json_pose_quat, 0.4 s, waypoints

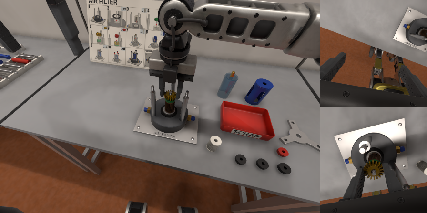R 416 1 134, 1 0 -100, -14 -99 0, 38. L 331 229 314, 0 0 -100, 0 -100 0, 110. Base. Head 5 50. Camera 117 7 425, 64 6 -77, 9 -100 0
{"right": {"position": [0.416, 0.001, 0.134], "rotation": [0.001, -0.997, 0.072, -0.003], "gripper": 0.038}, "left": {"position": [0.331, 0.229, 0.314], "rotation": [0.000, 1.000, 0.000, 0.000], "gripper": 0.110}, "base": [0.000, 0.000, 0.000], "head": [0.086, 0.873]}

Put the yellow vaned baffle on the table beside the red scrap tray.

{"right": {"position": [0.416, 0.001, 0.144], "rotation": [0.001, -0.997, 0.072, -0.004], "gripper": 0.031}, "head": [0.086, 0.871]}
